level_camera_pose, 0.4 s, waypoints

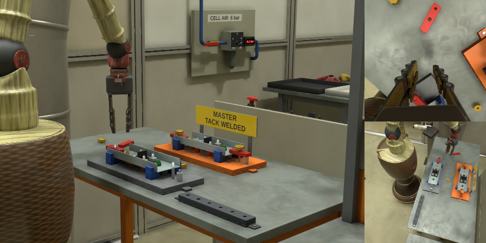R -218 434 2006, 1 100 -1, 99 0 10, 36. Base. Camera 530, 0 20 98, 100 0 0
R446609751501600499599500510036 B500500500

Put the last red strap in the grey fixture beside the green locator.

R447616777500600500591500458036
